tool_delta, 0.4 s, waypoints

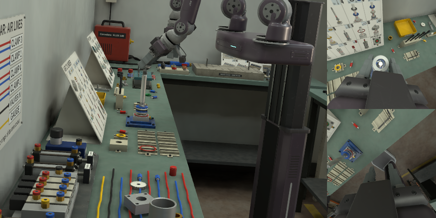R 65 271 2229, 0 100 0, 44 0 90, 40. L -48 293 2043, -62 73 28, 41 0 91, 47. Base. Camera 543, 2 22 97, 100 -9 0

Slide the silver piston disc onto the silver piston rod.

R500500500 L433501574500501500490 B500500500
